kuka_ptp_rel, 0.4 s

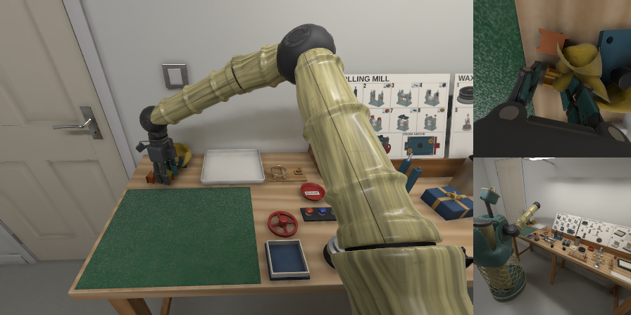R joints 120 21 45 89 -57 -61 1, 823 -83 27, 0 0 -100, 73 -68 0, 46. Torso joints 552. Base. Head -26 35. Camera 129 -39 567, 73 -35 -58, -44 -90 0

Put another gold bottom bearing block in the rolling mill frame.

PTP_REL {A1 -0.06, A2 -0.01, A3 -0.01, A4 -0.01, A5 -0.01, A6 0.03, A7 -0.02}
GRIP(15.1)
